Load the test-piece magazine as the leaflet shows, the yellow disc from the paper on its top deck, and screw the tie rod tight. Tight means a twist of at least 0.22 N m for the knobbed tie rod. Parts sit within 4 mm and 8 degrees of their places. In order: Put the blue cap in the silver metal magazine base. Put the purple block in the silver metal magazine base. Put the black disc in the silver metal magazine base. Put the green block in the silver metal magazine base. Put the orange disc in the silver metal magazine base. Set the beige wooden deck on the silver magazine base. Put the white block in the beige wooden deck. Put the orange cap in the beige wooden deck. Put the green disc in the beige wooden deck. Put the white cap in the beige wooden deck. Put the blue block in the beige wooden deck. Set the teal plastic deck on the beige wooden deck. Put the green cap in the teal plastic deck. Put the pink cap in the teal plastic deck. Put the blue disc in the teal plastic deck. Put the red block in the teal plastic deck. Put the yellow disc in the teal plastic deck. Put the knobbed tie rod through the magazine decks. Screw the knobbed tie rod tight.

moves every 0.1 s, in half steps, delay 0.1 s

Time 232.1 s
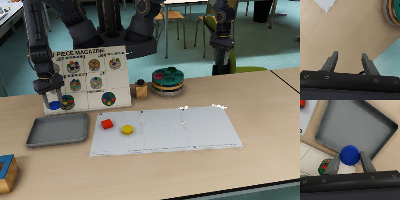C532 R392656484500600499431500428048e377535530 L582642555500600500430500572058e550527600

R548494504500464500500
R551494502500464500500
R553494501500464500500
R551492502500464500500
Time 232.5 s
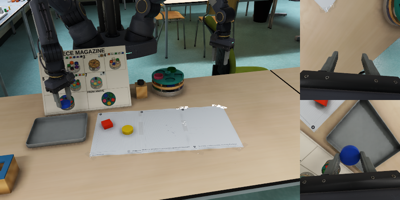C532 R403655485500600500452500412048e381535529 L582642555500600500430500572058e550527600

R554490505500464498500
R552490504500464500500
R553492502498464500500
R555492503498464500500
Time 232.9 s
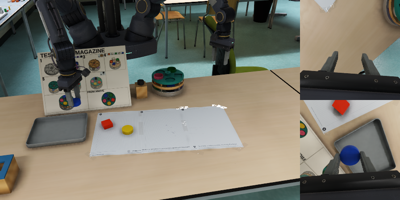C532 R415653485500600500478500402048e385535528 L582642555500600500430500572058e550527600

R554492505500466498500
R553492509500464500500
R551494512500464500500
R552492515500464500500
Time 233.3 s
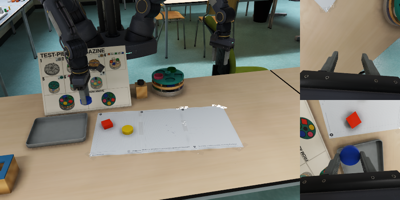C532 R427652487500600500504500400048e390536527 L582642555500600500430500572058e550527600

R552492517500464500500
R554492517500464500500
R554492517500464498500
R556492517500464498500
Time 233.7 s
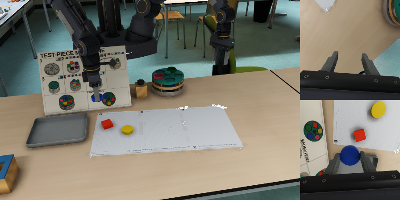C532 R437651490500600500528500404048e395537526 L582642555500600500430500572058e550527600

R555492521500464500500
R554492525500464500500
R556492526500466500500
R556492528500464500500
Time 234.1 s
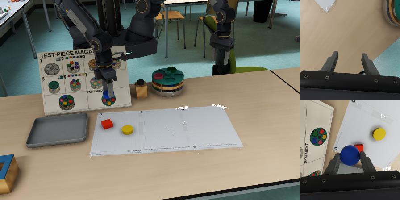C532 R451649495500600500556500417048e400538526 L583642555500600500430500572058e550527600

R554492525498464498500
R555492530498464498500
R552490533500464500500
R552490533500464500500
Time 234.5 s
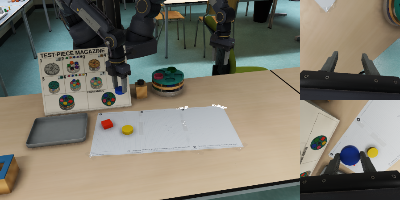C532 R463648501501600500576499435048e407539526 L583642555500600500430500572058e550527600

R556492536500464500500
R556494536500464500500
R558494536500464498500
R558496538500464498500
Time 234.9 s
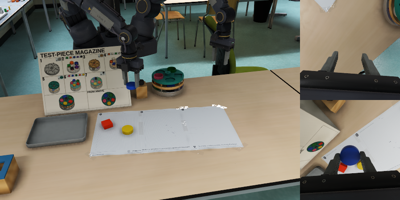C532 R475646508500600500591500458048e414541527 L583642555500600500430500572058e550527600

R556494538500466500500
R559492541500464500500
R560492539500464500500
R559494541500464498500
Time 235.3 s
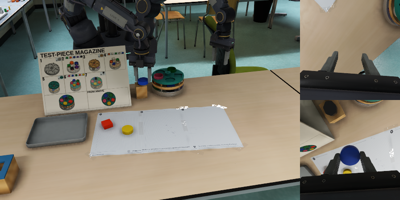C532 R488645516500600501599500483048e422543528 L583642555500600500430500572058e550527600

R555498542500464498500
R550496547498464500500
R544496554498464500500
R539494559500464500500
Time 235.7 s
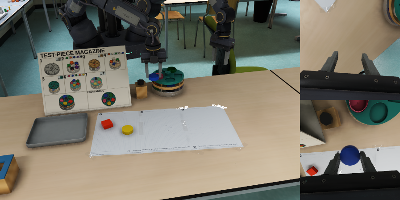C532 R500645526500600500599500510048e431546530 L583642555500600500430500572058e550527600

R532496564500464500500
R524500572500464498500
R517506577500466498500
R510506580500466500500
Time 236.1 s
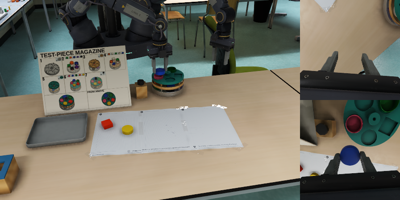C532 R507645540500600501593500536048e438547534 L583642555500600500430500572058e550527600

R506506583500468500500e523504515
R499506577500470500500
R494506578502470500500
R496506581500472500500
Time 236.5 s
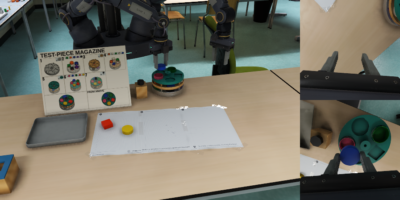C532 R508646557500600500582500558048e443547538 L583642555500600500430500572058e550527600

R499510575500474500500
R498522559500480500500
R498536532500488500500
R496542511
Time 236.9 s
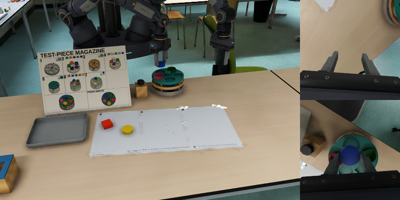C532 R507650570499600500571500570048e448547543 L583642555500600500430500572058e550527600

R498540502
R498526500
R500516500
R500506502
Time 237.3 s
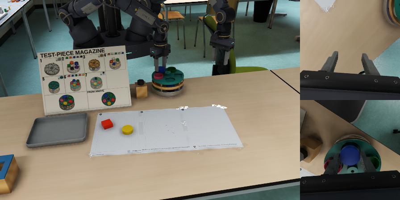C532 R507658571499600501570500571048e451552543 L583642555500600500430500572058e550527600

hold
hold
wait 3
R496498501
hold
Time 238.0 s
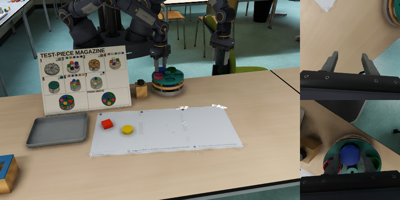C532 R508658571499600500570500571048e452552544 L583642555500600500430500572058e550527600

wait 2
R497500504
R497502505
R496504507
R496502507
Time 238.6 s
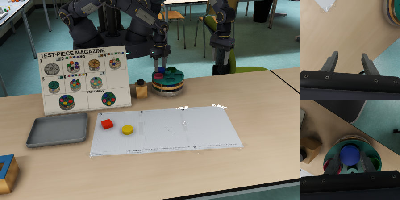C532 R507659571499600500570500571048e452552544 L583642555500600500430500572058e550527600

hold
R498500502
hold
hold
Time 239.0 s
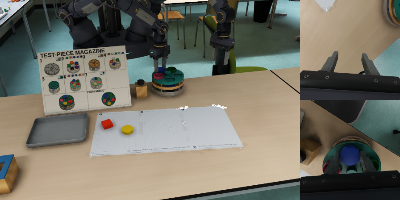C532 R507659572499600500570500571048e452552544 L583642555500600500430500572058e550527600

R498502502
R498506502
R498508500
R498506500
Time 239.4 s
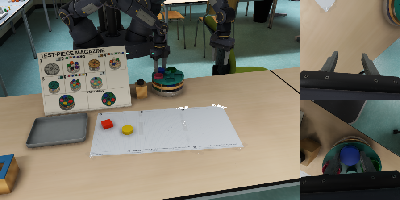C532 R507660572499600500570500571048e453553544 L583642555500600500430500572058e550527600

R498504502
hold
hold
hold
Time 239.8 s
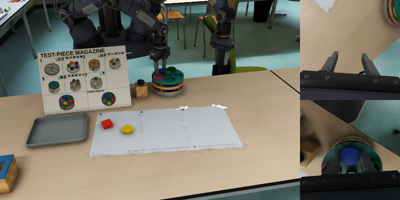C532 R507661572499600500570500571048e453553544 L583642555500600500430500572058e550527600

R498498502500500500515
R498498502500500500507
hold
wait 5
R498492500
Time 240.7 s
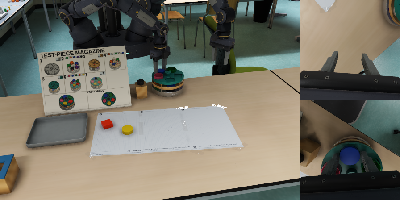C532 R507661572499600500570500571055e453553544 L583642555500600500430500572058e550527600

R498482500
R498464502
R498448498500502498500
R498440479500508498500
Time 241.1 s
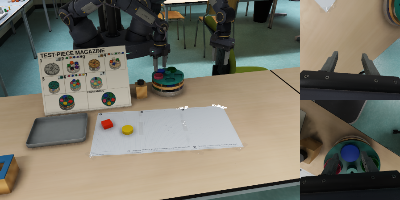C532 R507656572500600501570500571055e452551544 L583642555500600500430500572058e550527600

R497442454500518500500
R498462428500526500500
R499484412500532500500
R499494402500536500500
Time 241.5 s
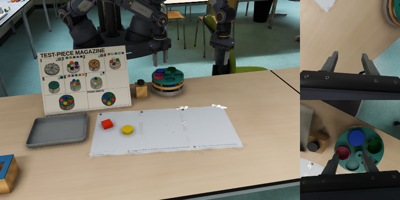C532 R507646560500600501580499560055e445546541 L582642555500600500430500572058e550527600

R499496406500536500500
R494496411500536500500
R486496416500536500500
R477496420498536500500
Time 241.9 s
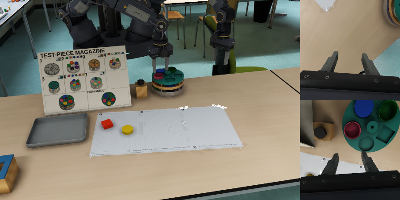C532 R507646540500600501593499536055e440548535 L583642555500600500430500572058e550527600

R468498426498536500500
R460502435500536500500
R454504444500536500500
R448506447500536500500
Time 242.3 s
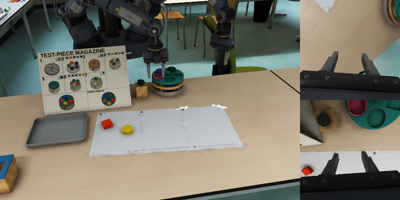C532 R500646525500600501599500510055e433548531 L582642555500600500430500572058e550527600

R443508448500536500500e459500480
R438510453500536500500
R437508457498536500500
R437508459498536500500
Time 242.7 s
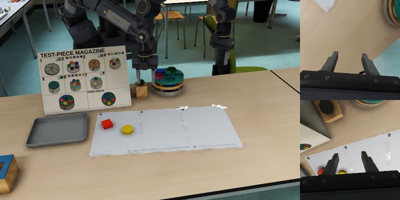C532 R488648513501600501599499483055e425547527 L582642555500600500430500572058e550527600

R437510457500536500500
R440510455500534500500
R442508452500534500500
R438512453500536502500
